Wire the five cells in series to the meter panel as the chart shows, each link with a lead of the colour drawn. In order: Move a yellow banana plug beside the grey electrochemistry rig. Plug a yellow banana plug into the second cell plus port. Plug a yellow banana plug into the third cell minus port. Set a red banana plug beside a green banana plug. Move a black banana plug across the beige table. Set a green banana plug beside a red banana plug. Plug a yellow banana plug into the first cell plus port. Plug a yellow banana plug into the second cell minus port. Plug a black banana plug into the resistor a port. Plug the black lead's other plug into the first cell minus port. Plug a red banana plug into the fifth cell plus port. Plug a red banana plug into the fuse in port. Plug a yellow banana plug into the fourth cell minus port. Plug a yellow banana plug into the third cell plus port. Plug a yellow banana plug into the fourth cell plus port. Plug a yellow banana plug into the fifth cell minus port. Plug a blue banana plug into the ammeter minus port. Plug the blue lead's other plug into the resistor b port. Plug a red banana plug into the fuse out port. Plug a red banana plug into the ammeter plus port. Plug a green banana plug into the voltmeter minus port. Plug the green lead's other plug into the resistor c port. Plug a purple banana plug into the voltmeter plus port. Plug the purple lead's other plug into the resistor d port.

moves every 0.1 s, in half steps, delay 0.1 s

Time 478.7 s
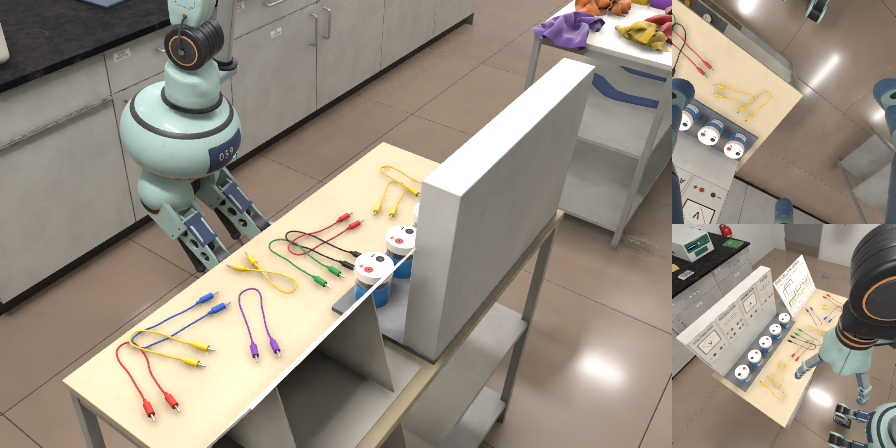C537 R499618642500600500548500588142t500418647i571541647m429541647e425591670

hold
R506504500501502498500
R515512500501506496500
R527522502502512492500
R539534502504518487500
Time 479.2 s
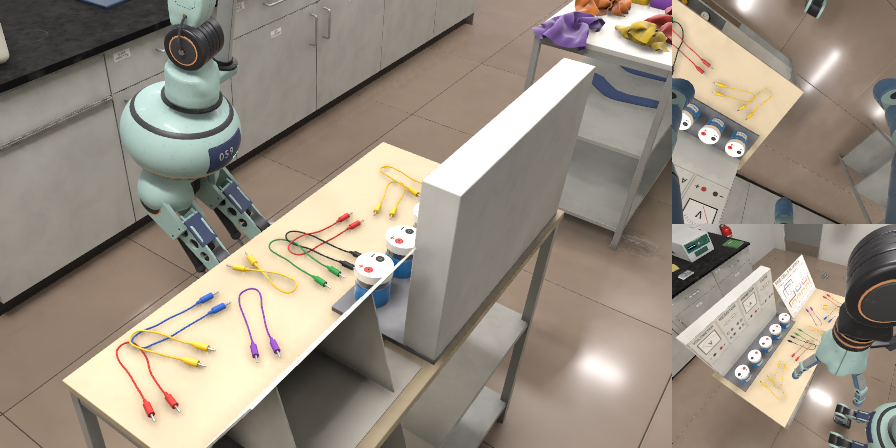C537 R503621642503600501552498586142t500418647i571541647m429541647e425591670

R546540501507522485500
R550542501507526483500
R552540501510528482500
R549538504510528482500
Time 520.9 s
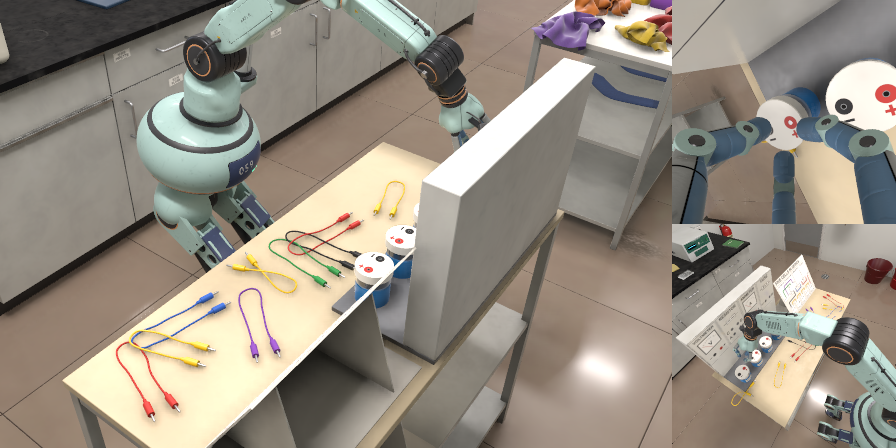C537 R578701582541590513409541502025t500480647i518510647m482510647e484620622

R477494508475458507500
R477492508475456507500
R479492508475456507500
R479496508477454508500
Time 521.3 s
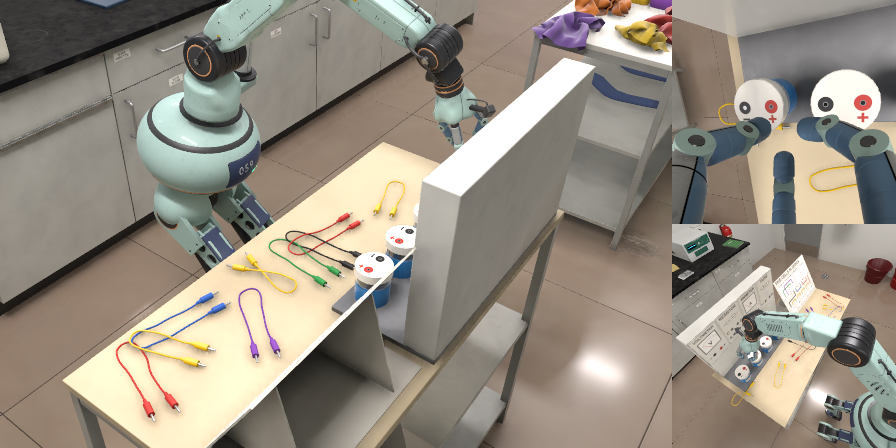C537 R573699584533594507413534465025t500480647i518510647m482510647e482616626

R479496508477454508500
R479498508478456510500
R479500508478456510500
R477502508479454513500
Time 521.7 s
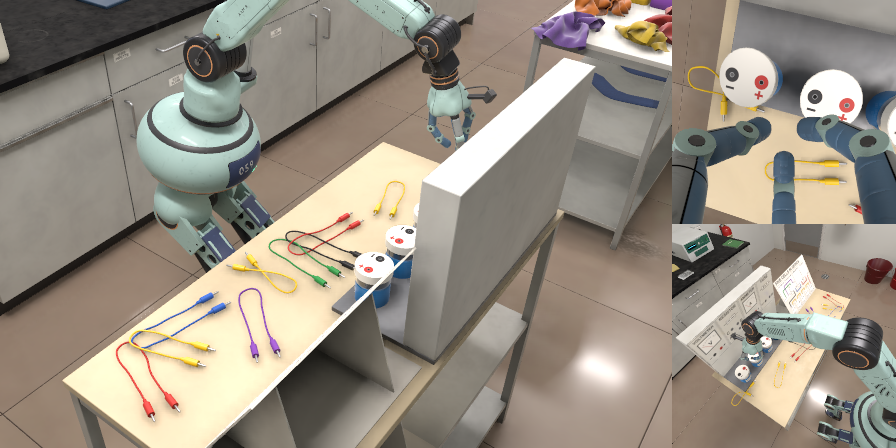C537 R568699586526597501429520433025t500480647i518510647m482510647e481614629

R477502508479454513500
R479500508481454513500
R478502510483456514500
R477504508483454514500
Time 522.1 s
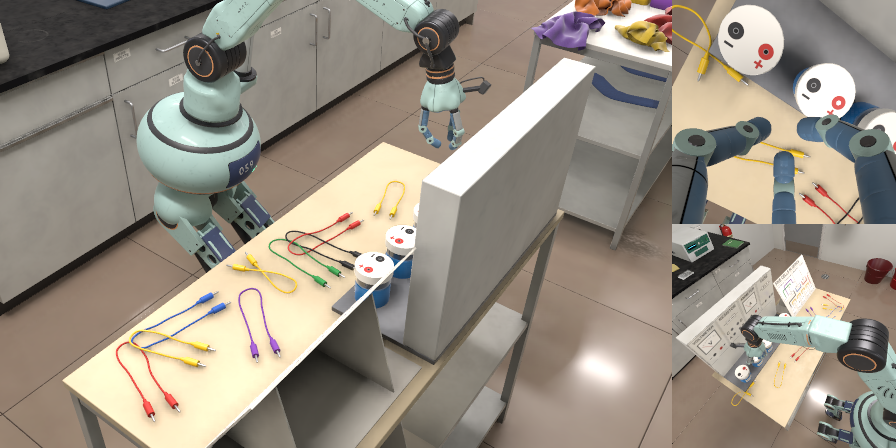C537 R563699587517598494456503410025t500480647i518510647m482510647e479611632

R477506508483454516500
R477504508485454516500
R475504505487454517500
R475506505487454517500
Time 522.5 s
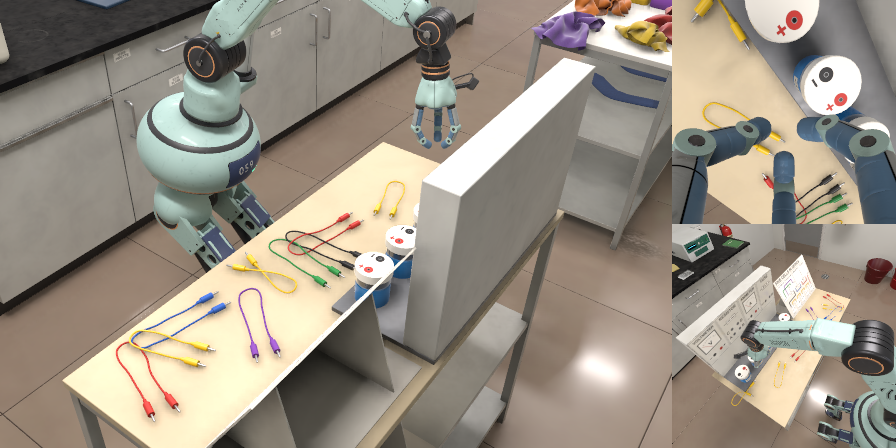C537 R558700588510599487490488401025t500480647i518510647m482510647e478610634

R477508506486454519500
R477508506488454519500
R478508504488454519500
R478506504489454522500
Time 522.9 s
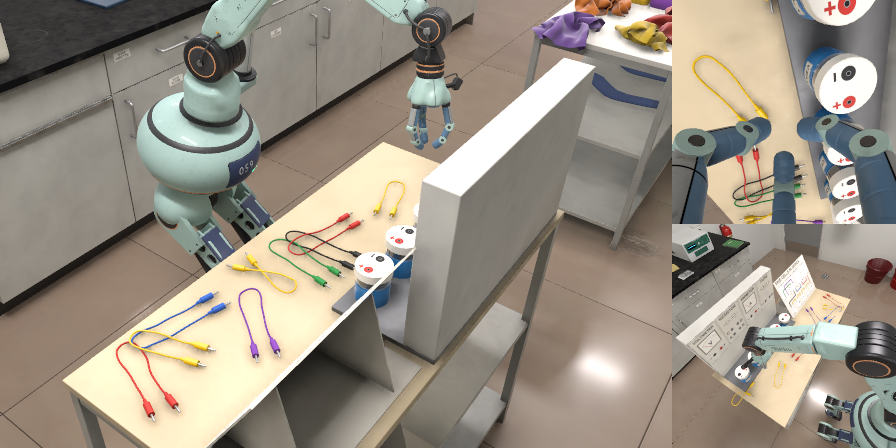C537 R552702589502598480526480406025t500480647i518510647m482510647e477608636

R478506504489454522500
R479508502491454522500
R479508502491456522500
R480508502491456522500
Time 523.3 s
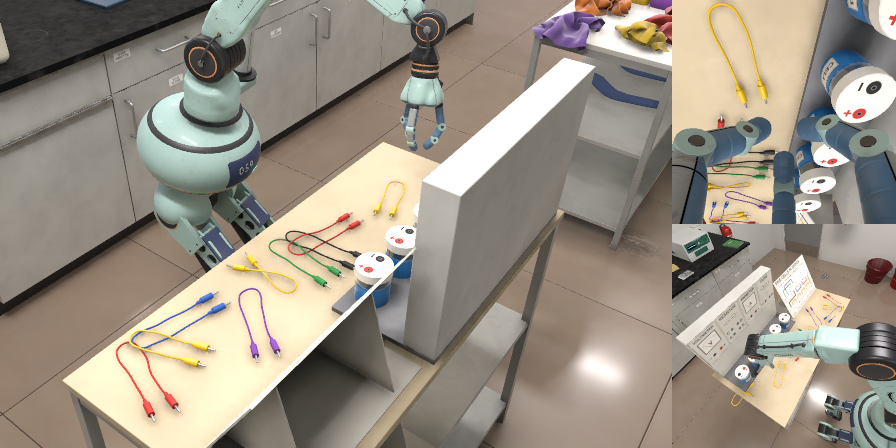C537 R547703590495596472560480422025t500480647i518510647m482510647e477608638

R480508502491454522500
R480508502492454525500
R483510501494456525500
R485512500494458525500
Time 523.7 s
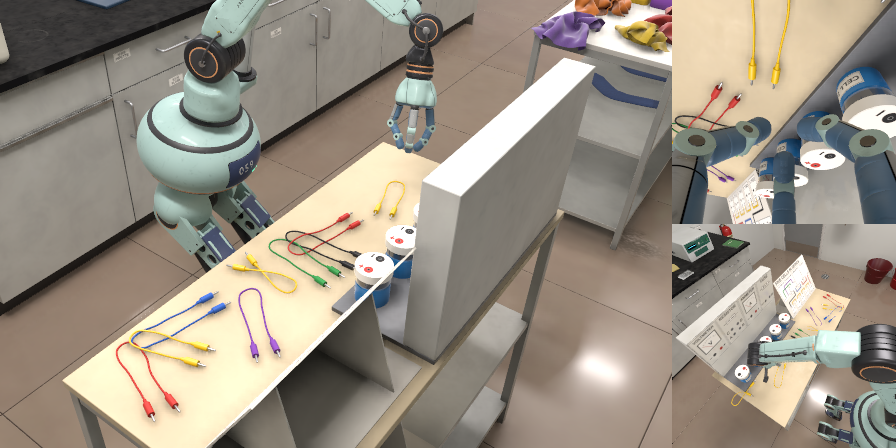C537 R543705590490593464585489449025t500480647i518510647m482510647e477607640

R485514502494458527500
R487512502494458527500
R487512502496456528500
R485516500498458529500
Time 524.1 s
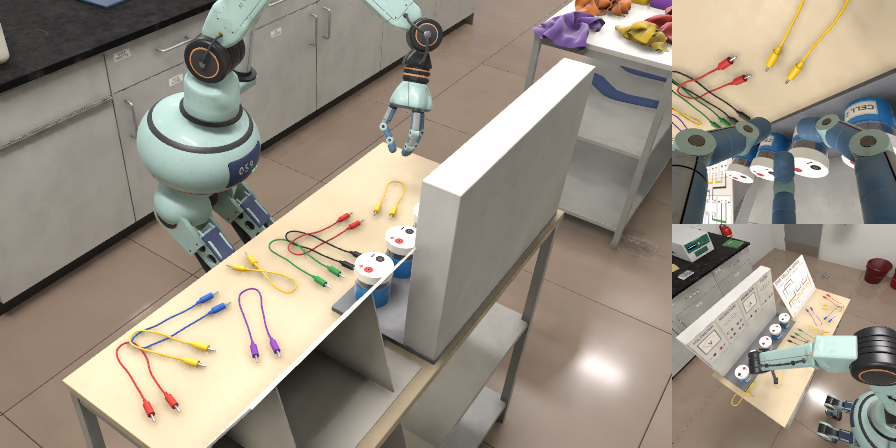C537 R540707590485588456597506479025t500480647i518510647m482510647e478608641

R484518499497458530500
R484520499497458530500
R485518500497460530500
R485520502497460530500
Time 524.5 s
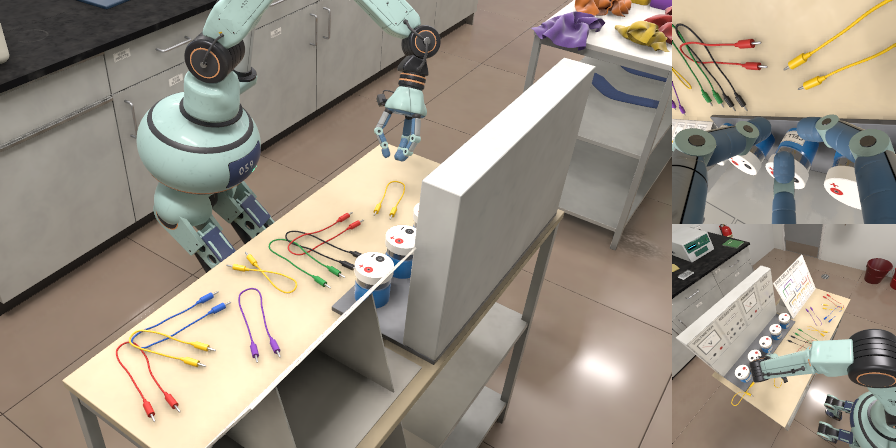C537 R536711589481583448595528510025t500480647i518510647m482510647e480609641

R485520500497460530500
R487522500498460533500
R489522501498460533500
R490522499500462535500
